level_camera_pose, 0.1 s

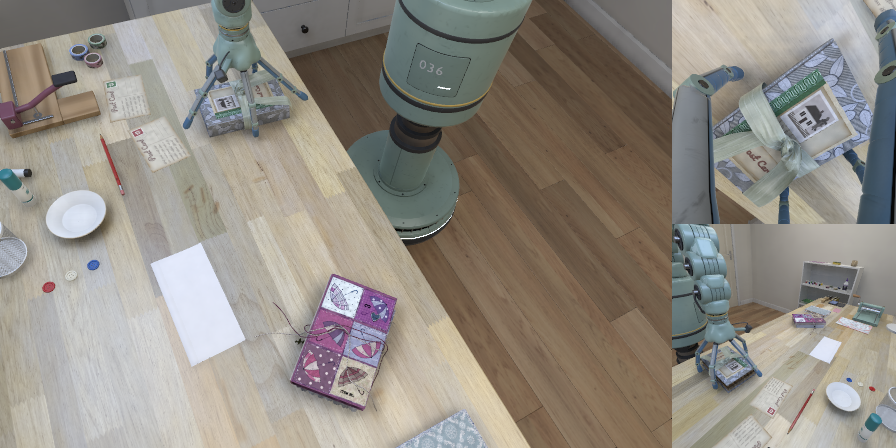R -149 809 780, 0 100 0, -39 0 92, 169, tips 0 -91 191, 138 -45 165, 53 73 191, -53 73 191, -136 -44 168. Camera 1574, 7 86 50, 100 -8 0
R463702445500600500461500592169t500500500i500500500m500500500r500500500l500500500

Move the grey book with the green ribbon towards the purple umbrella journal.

R463702445500600500461500592165t500502500m498498500r502497500l496499496
